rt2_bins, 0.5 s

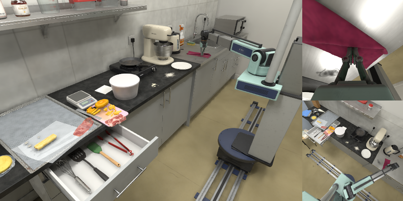R 707 -401 160, 0 0 -100, -78 -63 0, 2. Base. Camera -126 1579 834, 53 -66 -53, -78 -62 0

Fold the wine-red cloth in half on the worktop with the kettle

0 128 128 128 128 128 128 255 128 128 128
